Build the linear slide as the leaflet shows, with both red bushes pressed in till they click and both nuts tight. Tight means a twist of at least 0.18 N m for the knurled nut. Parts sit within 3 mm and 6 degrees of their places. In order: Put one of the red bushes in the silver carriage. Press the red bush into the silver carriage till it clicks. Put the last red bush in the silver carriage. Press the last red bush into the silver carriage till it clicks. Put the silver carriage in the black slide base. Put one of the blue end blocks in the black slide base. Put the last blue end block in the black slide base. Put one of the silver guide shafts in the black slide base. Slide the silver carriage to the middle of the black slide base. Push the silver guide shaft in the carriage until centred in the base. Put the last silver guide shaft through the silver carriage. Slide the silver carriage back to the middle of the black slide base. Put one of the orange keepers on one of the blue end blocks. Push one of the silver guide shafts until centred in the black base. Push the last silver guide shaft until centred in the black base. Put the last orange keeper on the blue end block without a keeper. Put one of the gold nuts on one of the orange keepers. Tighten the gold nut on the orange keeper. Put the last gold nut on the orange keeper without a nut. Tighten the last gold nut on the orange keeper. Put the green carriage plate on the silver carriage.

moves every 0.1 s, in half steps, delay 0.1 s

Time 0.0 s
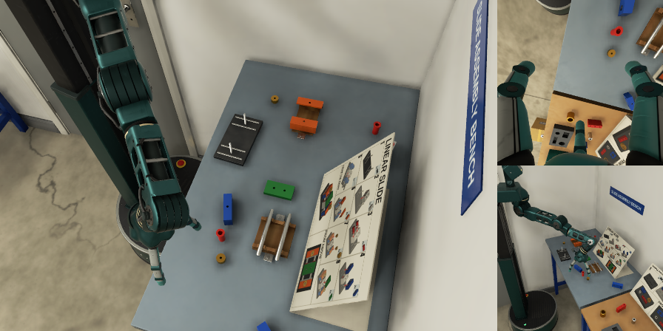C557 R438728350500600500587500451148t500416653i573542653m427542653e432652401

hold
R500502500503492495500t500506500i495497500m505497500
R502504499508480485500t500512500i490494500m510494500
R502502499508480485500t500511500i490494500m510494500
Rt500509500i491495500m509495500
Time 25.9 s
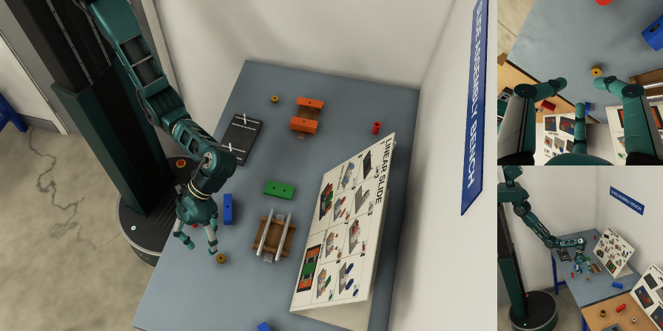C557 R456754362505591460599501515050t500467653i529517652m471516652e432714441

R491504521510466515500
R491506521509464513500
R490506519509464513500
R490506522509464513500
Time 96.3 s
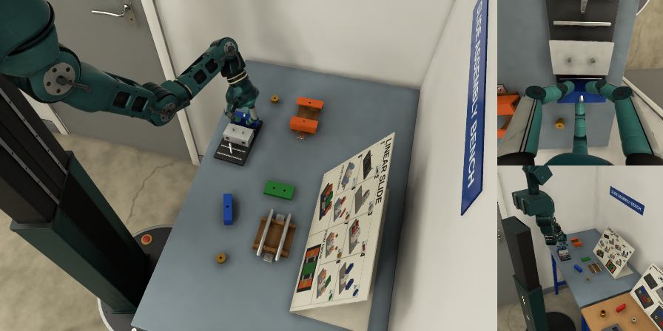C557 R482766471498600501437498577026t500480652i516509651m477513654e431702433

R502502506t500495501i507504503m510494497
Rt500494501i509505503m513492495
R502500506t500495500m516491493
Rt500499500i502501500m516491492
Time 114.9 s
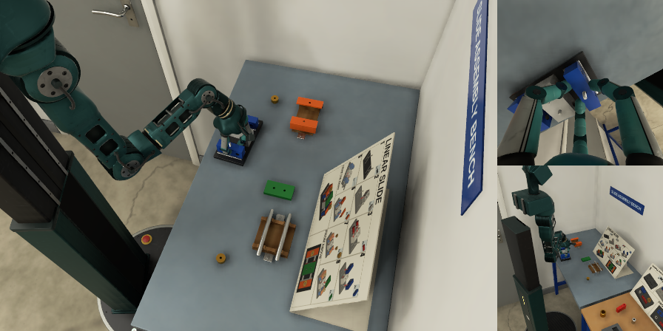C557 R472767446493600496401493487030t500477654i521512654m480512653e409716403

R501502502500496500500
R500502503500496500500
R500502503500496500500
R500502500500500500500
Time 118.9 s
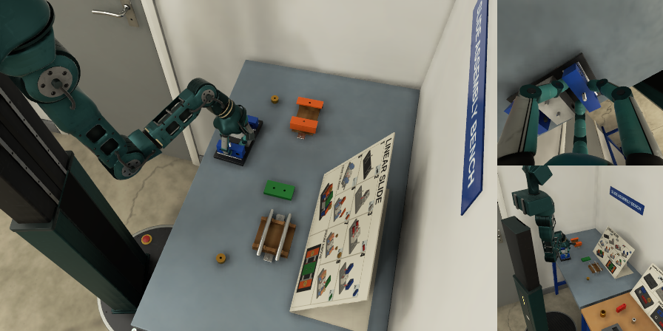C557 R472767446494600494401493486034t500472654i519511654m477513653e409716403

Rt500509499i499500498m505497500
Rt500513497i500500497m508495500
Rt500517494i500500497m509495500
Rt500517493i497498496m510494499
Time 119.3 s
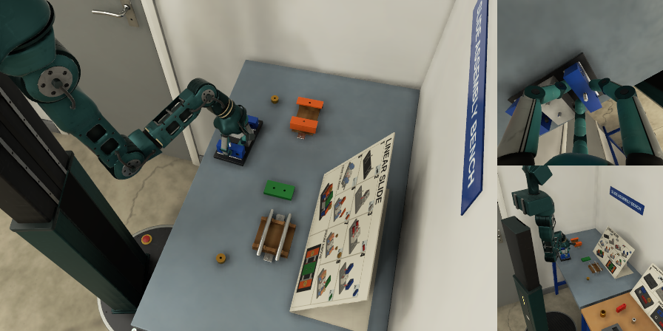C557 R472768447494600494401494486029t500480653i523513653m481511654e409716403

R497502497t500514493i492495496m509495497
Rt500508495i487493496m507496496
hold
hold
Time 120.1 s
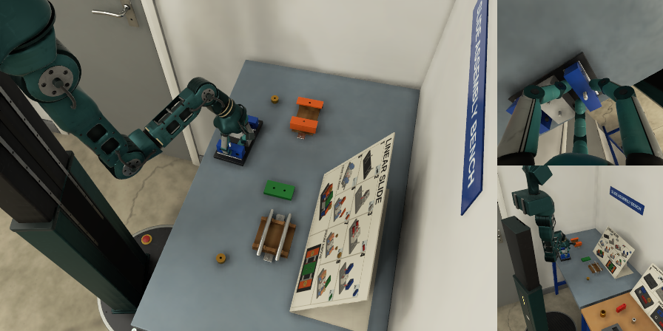C557 R472767446494600494401493486036t500470655i520512655m478513652e409716403

Rt500498500i487493493m499500499
Rt500513497i491495495m505497501
hold
hold
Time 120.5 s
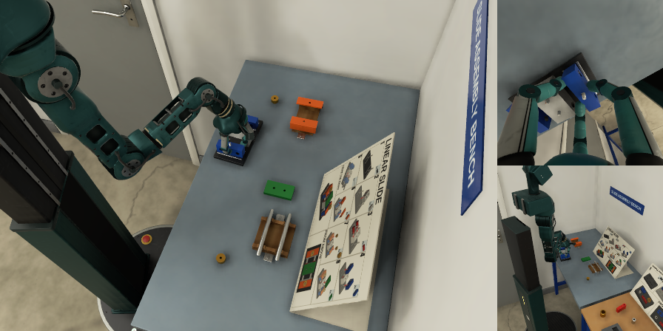C557 R472766446494600494401493486037t500470655i519511654m476514652e409716403

Rt500513495i499500497m509495499
Rt500516493i500500497m511493498
R500498497501500502500t500518492i500500497m512493497
R500500494504504505500i495497496m512493496
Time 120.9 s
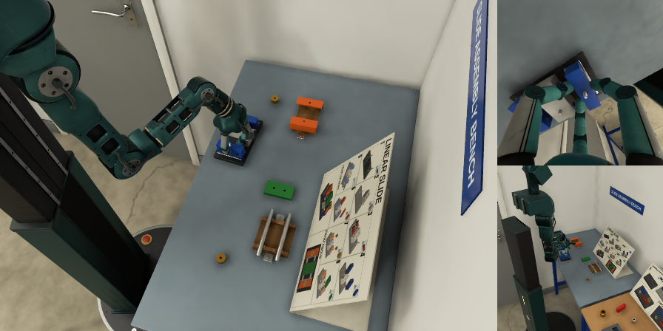C557 R472766447494600495401493486026t500483650i524514653m483510653e409716404

R501502492505508509500t500508497i489494495m509495495
R499502490504506507500t500501501i486492495m504498496
R496504490
R496504493498496501500t500491503m493504501
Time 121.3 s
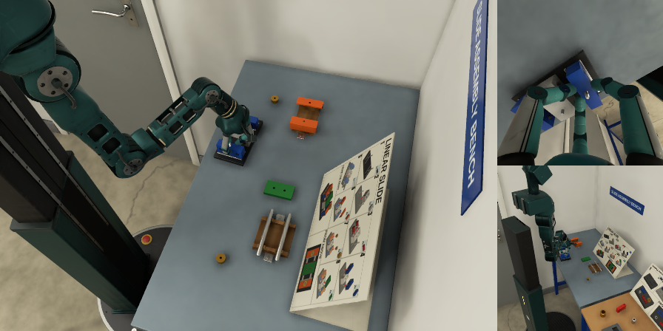C557 R473767447490600499401490489023t500484651i524514653m486508651e410715404

R497504497498492501500t500486504m489506503
R499504498498492501500t500482504m486508504
Rt500486502m488507503
R500502500500500500500t500496500m495503502
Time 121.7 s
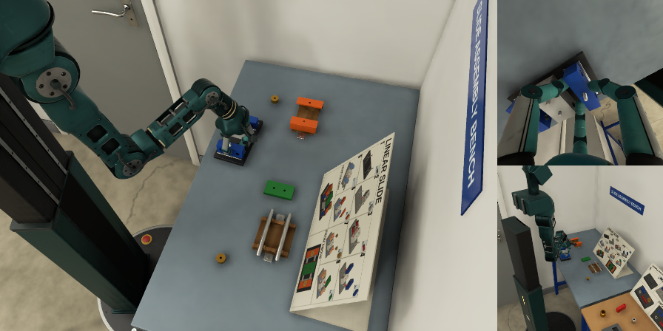C557 R472767446490599497402489485041t500467655i519511652m473516654e410715404

R501502502502504499500t500508497m505497499
R501502502502506499500t500515497m509495498
R500500500t500522495m512493497
R500502500t500522494m516491494
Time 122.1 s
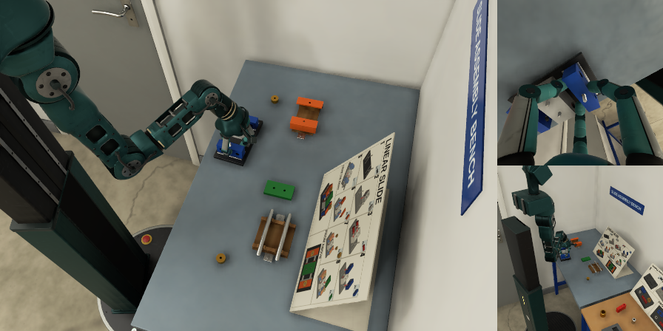C557 R472767446490600498401490488035t500474654i520511652m476514654e410715403

R500504500t500522492m517490493
Rt500521491m516491492
R497504497498498501500t500517492m513492493
Rt500511494m509495495
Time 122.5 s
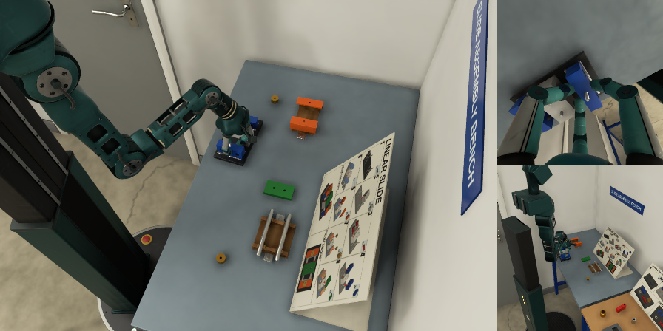C557 R473767447490600498401490488023t500484651i523514653m485509651e410715404

hold
hold
R496496493
R496488493
hold
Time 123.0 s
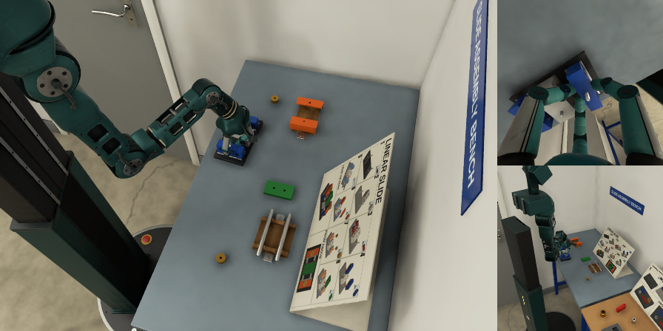C557 R473767447490599498401490487023t500485651i524514653m486508650e410715404

hold
hold
hold
hold
R499502496500494506500
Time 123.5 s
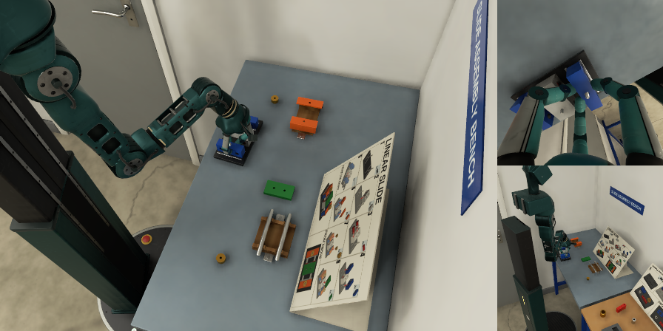C557 R473766447490599498401490487023t500485651i524514653m486508650e410715404

R502506499498486510500
R502506499
R500506497
R500504497500504500500
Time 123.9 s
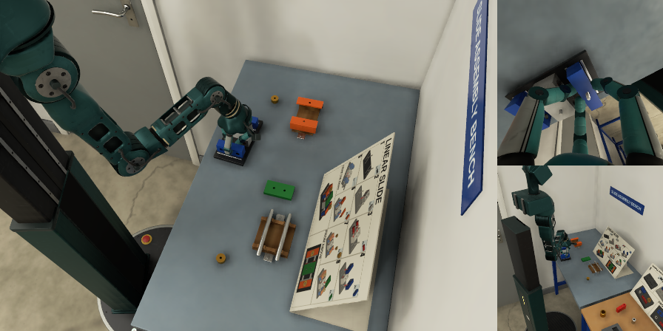C557 R473767447486599497403486481022t500486650i524514653m486508650e412715405

R502502499500510500500
R501502502500510500500
R501500502500506500500
R500502500500500500500
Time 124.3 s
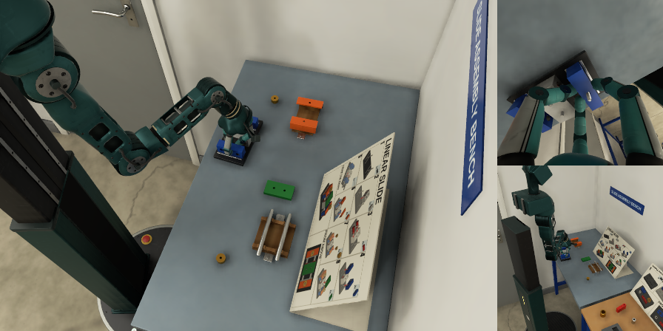C557 R473768447486599497402486486021t500487650i525514653m488507649e413715406

R499502498500494500500t500488504m491505505
R497502497500492500500t500480505m485509506
R498504494t500475506m483510506
R500504500t500478503m484509504
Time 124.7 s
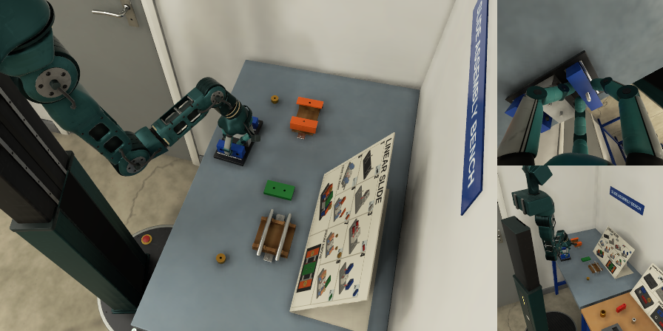C557 R473768446486599496403485483034t500473654i521512652m479512654e412715405

R502504506500502500500t500499500m492505501
Rt500512498m500500499
Rt500523496
R501502502500500500500t500515497
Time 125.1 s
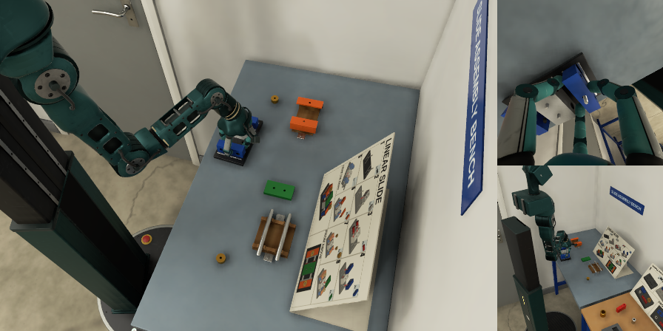C557 R473768446485599496402485484042t500470654i519511651m470518655e412715405

R501500502t500516495
Rt500516493
R500500503t500517492
Rt500517491
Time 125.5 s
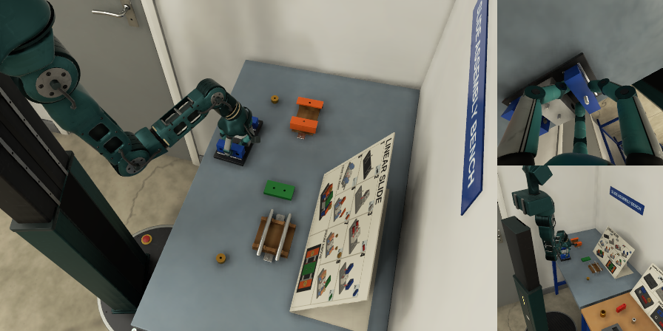C557 R473768446485599495402485484036t500478653i520512652m471517655e412715405

hold
R497496505t500515492
R497496508502500499500t500514493
Rt500512495
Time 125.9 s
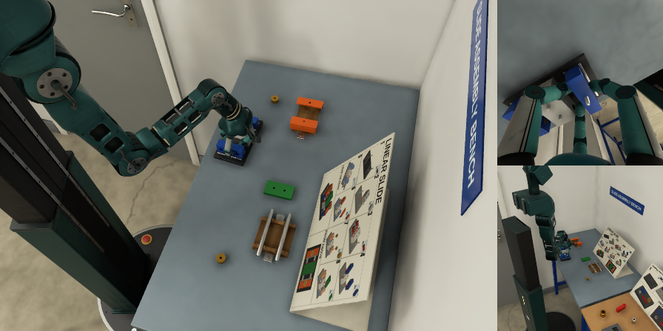C557 R473768446485599496402485484035t500482651i522513652m471516655e413715405

Rt500505498
R498500504503500500500t500499501
hold
hold
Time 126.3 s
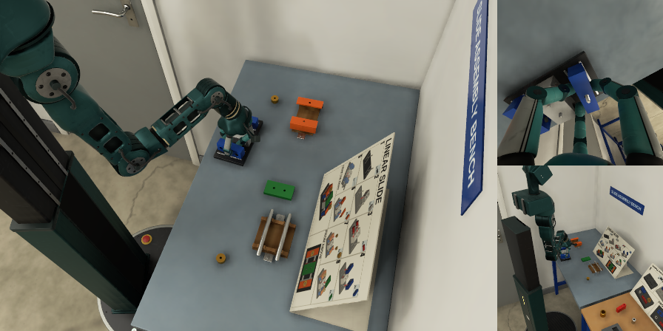C557 R473768447486599497402485484034t500483650i523513653m471516655e412715405

R500494503t500492503
R500488503t500488504m499500500
Rt500486505
Rm499501500
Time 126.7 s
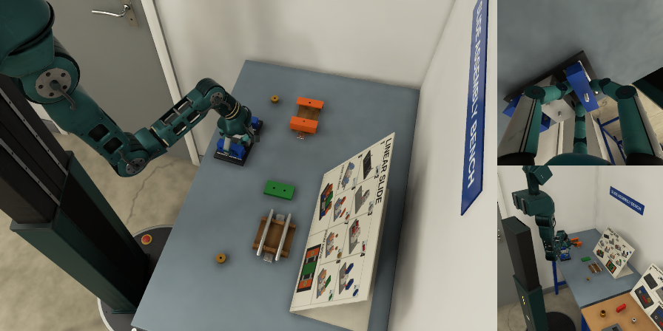C557 R472767447486599497402485484039t500474654i521512653m471517655e412715405

Rt500503499
R501500502500500500500t500508497
Rt500509497
R500500503t500507498
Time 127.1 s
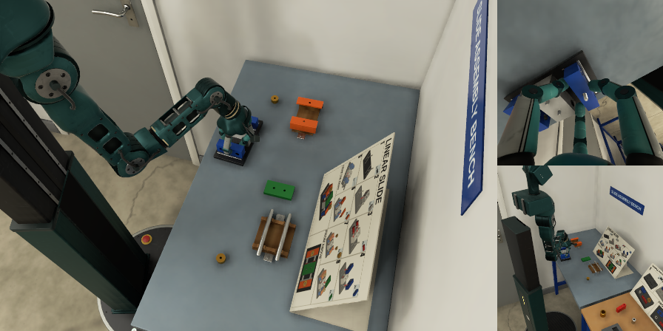C557 R472767446485599497402485484039t500474654i520512652m470517655e412715405

Rt500510497
Rt500512495
Rt500513494m499500500
R503496503t500512494m499501500
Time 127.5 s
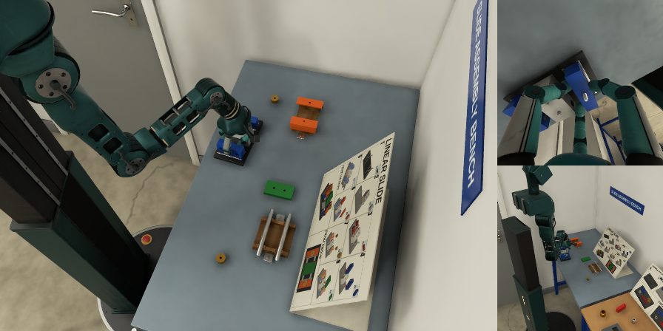C557 R472767446485599497402485484036t500479652i521512652m470517655e412715405

R505494506t500510495
Rt500507497m499501500
Rt500502499
Rt500497502
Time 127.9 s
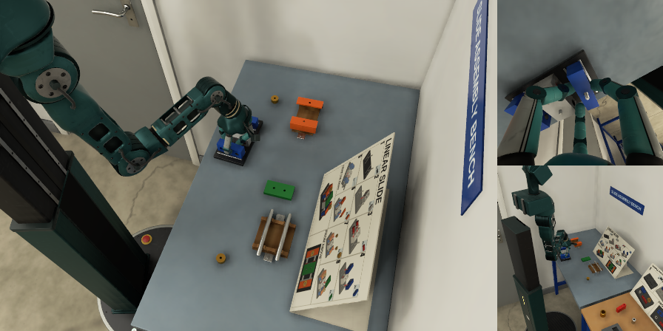C557 R473767447485599497403485484036t500483650i522513653m469518655e413715405

hold
Rt500496502
Rt500494502
Rt500494502
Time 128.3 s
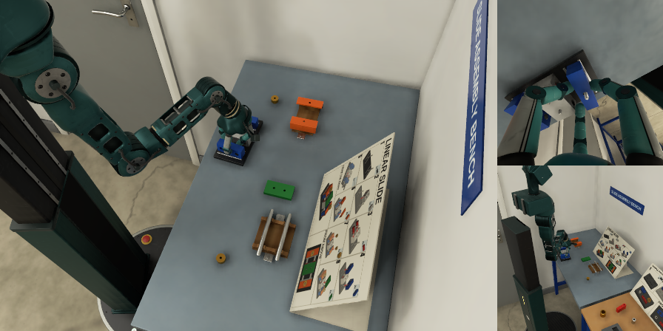C557 R473767447485599497403485484038t500479652i522513653m469518655e413715405

Rt500495501
Rt500499500
R503498503503498500500t500503498
R500498500507494502500t500508497
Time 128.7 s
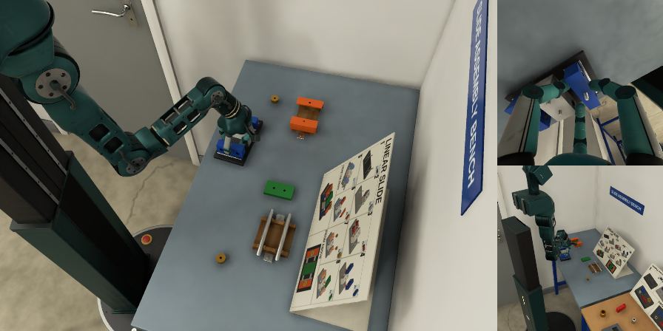C557 R473767447485599497403485484041t500474654i521512653m469518655e412715405

R500500500507492502500t500511496
Rt500512496
R503502503502494499500t500512497
R502502506502488499500t500510497
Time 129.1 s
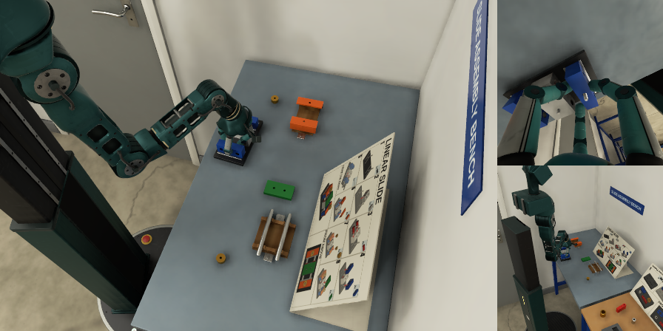C557 R473767446484599499403485479037t500480652i521512653m469518655e412715404

R501500507500486500500t500508498
R502500506500490500500
R503500503500498500500
R502500499500506500500
